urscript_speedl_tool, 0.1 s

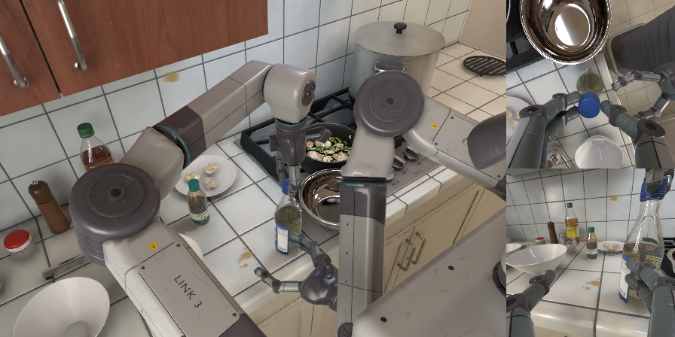R 25 692 500, -70 12 70, 71 0 71, 97, tips 0 -57 146, 12 56 147, -12 56 147. L 52 578 608, 0 100 0, 16 0 -99, 26, tips 0 22 145, 12 -21 146, -12 -21 147. Camera 1724, -3 66 75, 100 5 0

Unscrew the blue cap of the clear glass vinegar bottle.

speedl(in_tool([0.000, 0.000, 0.000, 0.00, 0.00, 0.00]), a=5) # right
rq_move(59) # right
set_thumb([0.000, 0.000, 0.000]) # right
set_index([0.000, 0.000, 0.000]) # right
set_middle([0.000, 0.000, 0.000]) # right
speedl(in_tool([0.000, 0.000, 0.000, 0.00, 0.00, 0.00]), a=5) # left
rq_move(211) # left
set_thumb([0.000, -0.042, -0.019]) # left
set_index([0.000, 0.027, -0.014]) # left
set_middle([0.000, 0.022, -0.012]) # left
